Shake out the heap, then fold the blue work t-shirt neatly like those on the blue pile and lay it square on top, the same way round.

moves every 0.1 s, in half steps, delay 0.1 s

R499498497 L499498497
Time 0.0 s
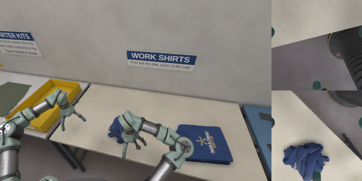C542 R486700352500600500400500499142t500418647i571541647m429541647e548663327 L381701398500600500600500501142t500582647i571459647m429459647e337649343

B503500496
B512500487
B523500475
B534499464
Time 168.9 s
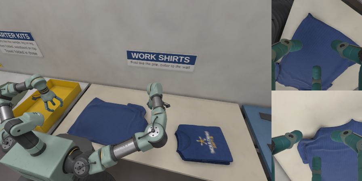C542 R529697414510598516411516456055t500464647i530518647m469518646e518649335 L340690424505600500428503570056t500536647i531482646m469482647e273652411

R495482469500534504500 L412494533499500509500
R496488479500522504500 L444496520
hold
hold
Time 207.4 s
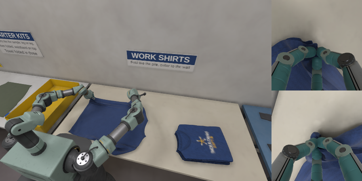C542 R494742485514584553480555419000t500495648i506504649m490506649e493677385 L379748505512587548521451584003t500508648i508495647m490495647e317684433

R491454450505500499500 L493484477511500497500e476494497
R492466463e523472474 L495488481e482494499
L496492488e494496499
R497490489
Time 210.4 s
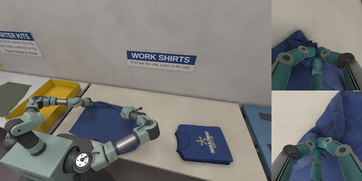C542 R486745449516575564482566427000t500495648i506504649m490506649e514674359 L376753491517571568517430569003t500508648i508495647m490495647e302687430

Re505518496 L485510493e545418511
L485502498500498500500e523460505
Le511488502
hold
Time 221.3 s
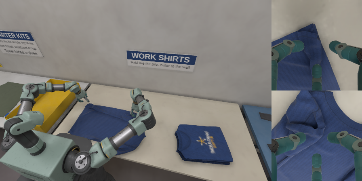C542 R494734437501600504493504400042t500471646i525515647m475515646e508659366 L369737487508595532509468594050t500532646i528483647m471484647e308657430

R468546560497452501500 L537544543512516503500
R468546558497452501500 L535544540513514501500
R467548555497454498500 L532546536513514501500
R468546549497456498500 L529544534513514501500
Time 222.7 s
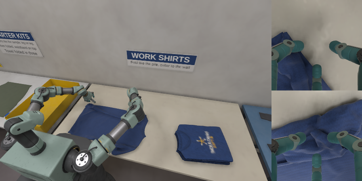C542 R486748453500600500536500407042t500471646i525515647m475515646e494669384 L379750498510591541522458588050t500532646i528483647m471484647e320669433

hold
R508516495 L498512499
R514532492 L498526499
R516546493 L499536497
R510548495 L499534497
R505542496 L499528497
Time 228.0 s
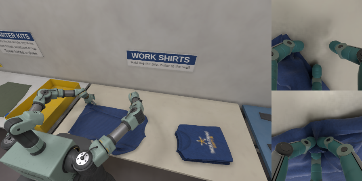C542 R488758452500600500536500407003t500490647i507505648m491504648e494676385 L379757498510591541522458588050t500532646i528483647m471484647e322675434

R495468490
R495466490
R495468490
R495476492
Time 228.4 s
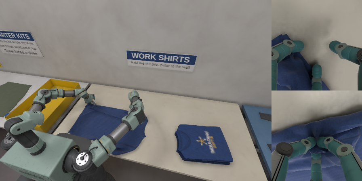C542 R488754451500600500536500407003t500490647i507504648m491504648e495673383 L379757498510591541522458588050t500532646i528483647m471484647e322675434

hold
hold
hold
hold
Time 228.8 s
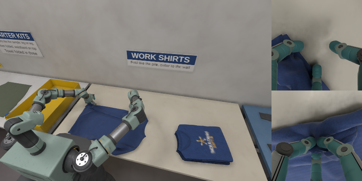C542 R488752450500600500536500407003t500490647i507504648m491504648e496671383 L379757499510591541522458588050t500532646i528483647m471484647e322675434

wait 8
Rt500502497
Rt500495499
Rt500495499
Rt500495499
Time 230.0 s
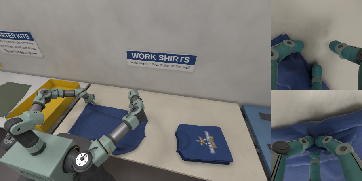C542 R488752450500600500536500407006t500484647i507499647m491499647e496671383 L379757498510591541522458588050t500532646i528483647m471484647e322675434

Rt500494498
Rt500494499
Rt500492500
Rt500491500
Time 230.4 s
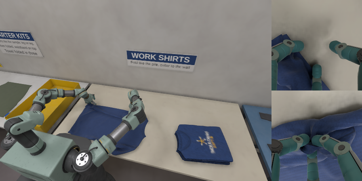C542 R488752450500600500536500407013t500476646i507495646m491495645e496671383 L379757498510591541522458588050t500532646i528483647m471484647e322675434

Rt500493500
hold
hold
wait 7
R497488489503504499500 L497498486
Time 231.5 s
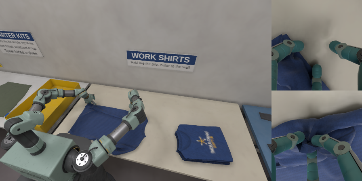C542 R488752450500600500536500407018t500468646i507494646m491494645e496671383 L379757498510591541522458588050t500532646i528483647m471484647e322675434

R492480481505506499500 L493498473
R490474473508510498500 L491496464
R488474469510510499500 L489496461
R486476468511510497500 L490496459
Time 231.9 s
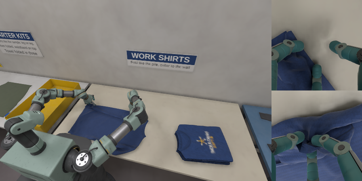C542 R487749448501600503533503406018t500468646i507494646m491494645e498669380 L378757495510591541522458588050t500532646i528483647m471484647e320674434

R486480468511510497500 L489498461
R485484467510510499500 L489498461
R486484466510510499500 L489498461
R486486466510510499500 L489498461e488486497
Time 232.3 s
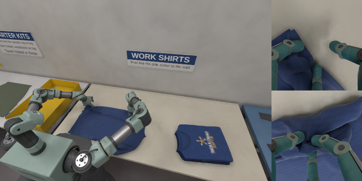C542 R485747444502600509528508404018t500468646i507494646m491494645e503666375 L376757489510591541522458588049t500532646i528483647m471484647e316672433

R485488463511508497500 L489496461e489490498
R483488462511508497500 L490496462e488490497
R484490460513508498500 L490498462e488494497
R483492459512508500500 L490498462
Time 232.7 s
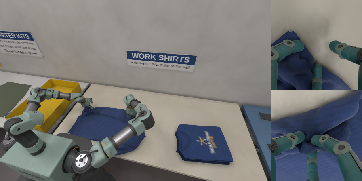C542 R483745439504599514523513404018t500468646i507494646m491494645e507665369 L375757484510591541522458588049t500532646i528483647m471484647e313670433

R483494462512508500500 L489498463m501499499
R487494471 L491498472
hold
hold
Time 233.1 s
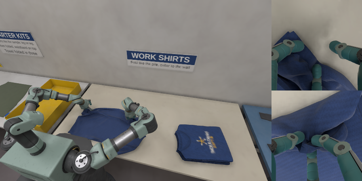C542 R481745434505598520520519404018t500468646i507494646m491494645e511664364 L374757479510591541522458588049t500532646i528483647m472484646e311669432

hold
Lm499500501
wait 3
Lm500499500
hold
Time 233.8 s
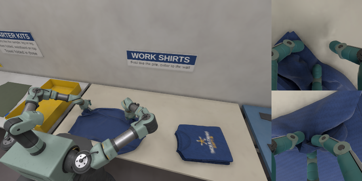C542 R481745433505598520519519404018t500468646i507494646m491494645e511664363 L374757478510591541522458588049t500532646i528483647m472483647e310668432

hold
hold
Lm501499500
hold
hold
Lm500500499
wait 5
R504498509498498499500e487492518 L500498507m500500501
R506500520493496500500e481494528 L502498515
R512500531490494501500 L505498522
R513502533488492500500 L505496526
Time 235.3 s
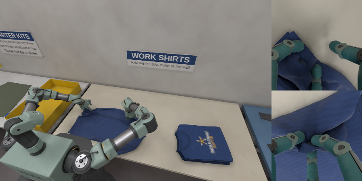C542 R481745434505598519520518404018t500468646i507494645m491494645e510663364 L374757479510591541522458588049t500532646i528483647m472484647e311669432

R513504533490492501500 L507496527
R513504533490492501500 L506496525
R511504532490492501500 L506498525
R511506532490492501500 L504498524
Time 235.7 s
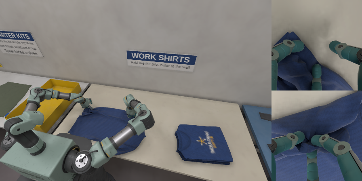C542 R484746440503599513524512404018t500468646i507494645m491494645e507664369 L375757484510591541522458588049t500532646i528483647m472484647e313670433

R511508532490490501500 L504498524
R512510531490490501500 L504498524
R512512531490490501500 L505498522
R510516530490490501500 L505496522
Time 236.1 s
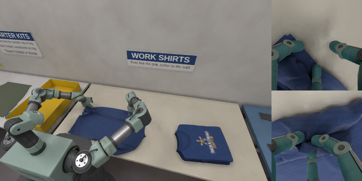C542 R486747445502600508529507404018t500468646i507494645m491494645e502666375 L376758488510591541522458588049t500532646i528483647m472484647e315671433

R510520527490490501500 L505496522
R509522524492490502500 L505496522
R506526520 L505498522
R506528518497494501500 L504498524
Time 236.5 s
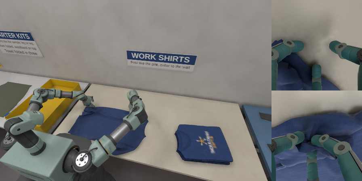C542 R487750449501600502534502406018t500468646i507494645m491494645e497669381 L377757492510591541522458588049t500532646i528483647m472484647e317672433

R503530514 L506498525
R504530509 L506496525
R501522505500500500500 L503496518
hold
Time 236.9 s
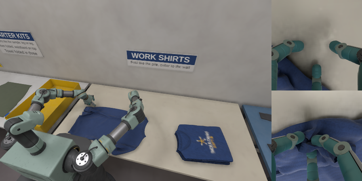C542 R488755452500600500536500407018t500468646i507494645m491494645e494673385 L378758496510591541522458588049t500532646i528483647m472484647e320673434

hold
hold
hold
hold
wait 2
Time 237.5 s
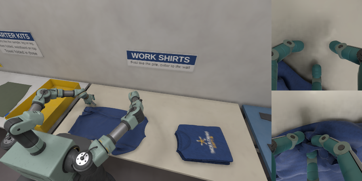C542 R489757453500600500536500407018t500468646i507494645m491494645e493674385 L378757497510591541522458588049t500532646i528483647m472484647e321674434

hold
Rt500509500i491506494m508507495
Rt500501500i524527500m478527500
Rt500499500i528530498m475531499
Ri530527497m473527498
Ri510506500m490506500
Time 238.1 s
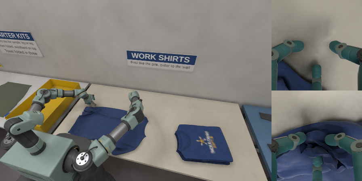C542 R488757453500600500536500407045t500470646i525517645m475518645e493675385 L378757497510591541522458588049t500532646i528483647m472484647e321674434

Rt500501500i502498502m498497502
Rt500508498i489489501m511489500
Rt500514496i482487496m518487496
Rt500515494i479487493m521487493
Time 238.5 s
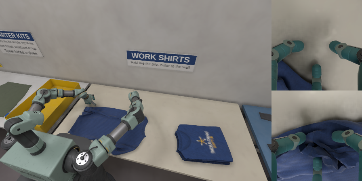C542 R489757453500600500536500407046t500473646i528517645m472517645e493675385 L378757497510591541522458588049t500532646i528483647m472484647e321674434

Rt500511496i486491495m514491495
Rt500504500i496497500m504497500
Rt500499503i503501503m497501503
Ri505503504m495503504
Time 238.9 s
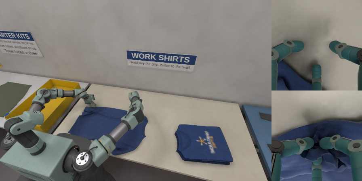C542 R489757453500600500536500407013t500485642i513507641m487508641e493675385 L378757497510591541522458588049t500532646i528483647m472484647e321674434

Rt500498502i505503503m495502503
Rm497502502
Rt500499502i503502502m497502502
Rt500499501
Rt500499501i502501501m498501501
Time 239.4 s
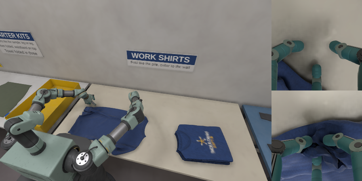C542 R489757453500600500536500407024t500482645i519511645m482511645e493675385 L378757497510591541522458588049t500532646i528483647m472484647e321674434

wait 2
Rt500497501i502501501m498501501
Rt500491501i506503501m494504501
Rt500486501i509505501m491505501
Rt500487500m491505500
Ri505503500m494503500
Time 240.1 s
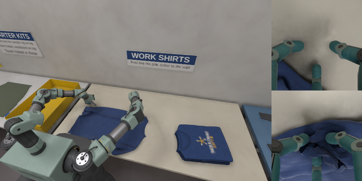C542 R489757453500600500536500407038t500474647i524514646m476514647e493675385 L378757497510591541522458588049t500532646i528483647m472484647e321674434

hold
hold
Ri501501500
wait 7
R499472497500502500500 L499476497
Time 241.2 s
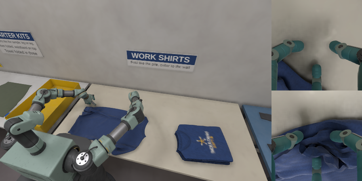C542 R489757453500600500536500407052t500466647i529517646m471517647e493675385 L378757497510591541522458588049t500532646i528483647m472484647e321674434

R499448497500504500500 L498454499
R499426497500508500500 L498440499
R498422496500510500500 L497438498
R499428495500516500500 L496454495
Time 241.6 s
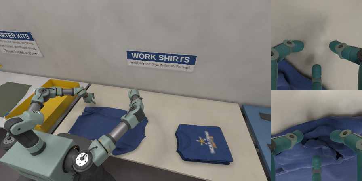C542 R489750453500600500533500406052t500466647i530517646m471517647e494671385 L378752497510591541522458588049t500532646i528483647m472484647e320671434

R500434496500524500500 L495466497497500501500
R504440493502532501500 L493480496495500501500
R507444488502540501500 L492486493495500501500
R511446481503544502500 L493488489493500500500
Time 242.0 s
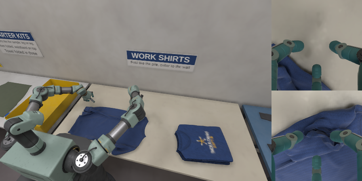C542 R489740452500600501521501402052t500466647i530517646m471517647e495665383 L378747497510591539522459589049t500532646i528483647m472484647e319667433

R514448476503546502500 L492490486493500503500
R520448470504546500500 L491490483492500502500
R525450466504546500500 L491492480492500502500
R531452460504546500500 L490492478
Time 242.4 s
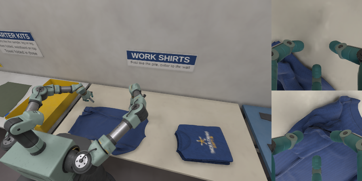C542 R492733449500600503497503400052t500466647i530517646m471517647e498660379 L377746495509593536523463590049t500532646i528483647m472484647e319666433

R533456457503546502500 L489494475493500500500
R539458451503548502500 L489494472493500503500
R541460448503548502500 L488494469492500502500
R546464444503548502500 L487494467493500503500
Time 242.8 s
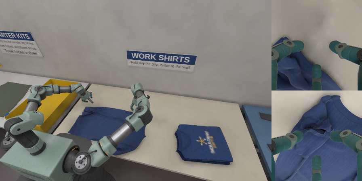C542 R497726443500600505472505404052t500466647i530517646m471517647e504656371 L375745492508594533523466591049t500532646i528483647m472484647e317665433

R548468440502546501500 L487494464492500502500
R551472435502546501500 L485496463492500502500
R553474432502546501500 L484496460492500502500e489486496
R558478427504546500500 L483496459
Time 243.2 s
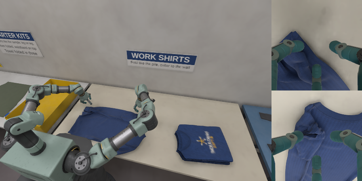C542 R505722434501600507449506414052t500466647i530517646m471517647e510654361 L373745487507596529523470593049t500532646i528483647m472484647e315663432

R557484429504544500500 L484496457495500501500
R542490446502532501500 L487498467495500501500
R524494468
R508496486500508500500 L495498492
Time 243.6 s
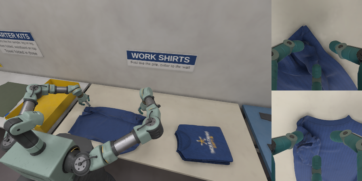C542 R513720424502600509432508427052t500466647i530517646m471517647e516654349 L371745481506596526524473593049t500532646i528483647m472484647e312660431

hold
hold
hold
R485502514498486499500t500504500i497498500m504498500 L498496496497500501500t500496500i496503500m504502500
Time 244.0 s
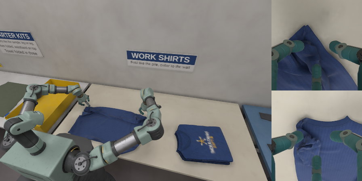C542 R514720424502600509430508429052t500466647i530517646m471517647e516654348 L371745481506597525524474594049t500532646i528483647m472484647e312660431

R471510529497472498500t500508500i494496500m506497500 L498498496492500502500t500497500i496503499m504503499
R459518545496460500500t500505499i494497499m506497499 L497498498489500503500t500492498i489507496m511507496
R453522551496454500500t500502500i498499500m502499500 L498500499486500503500t500498500i497502499m503502499
R454524549496454500500t500504500i496498500m504498500 L497500498486500503500t500494498i492504497m508504497
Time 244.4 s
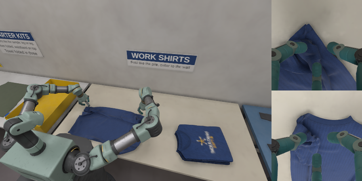C542 R510722428501600507441507420040t500472646i525514646m476514646e515654352 L371745480505598521524478595035t500527646i522488645m478488645e313661431

R455526548497454498500 L498498496486500503500t500502501i504498502m496498502
R454528545497454498500m503498500 L499498495486500503500
R455528543497452498500t500506498i492496497m508495497 L499498495487500502500i505497502m495497502
R456530541496452500500t500501500i499499500m501499500 L498500496486500503500
